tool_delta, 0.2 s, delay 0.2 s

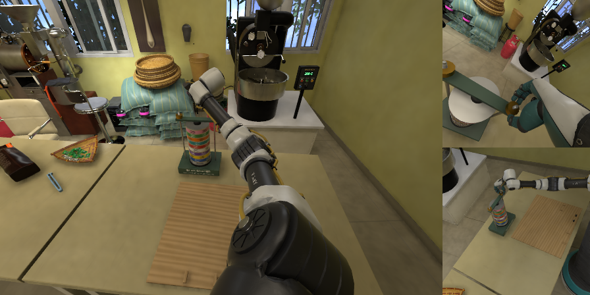R -31 423 760, 0 100 0, 13 0 99, 28, tips 15 24 124, 23 68 125, 6 67 125, -10 40 66, -21 39 60. Base. Head -62 38. Camera 748, 0 63 78, 100 0 0

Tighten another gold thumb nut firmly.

R502500501500499566497t501497500i500493500m500493500r500500500l501500500 B500500500 E501500
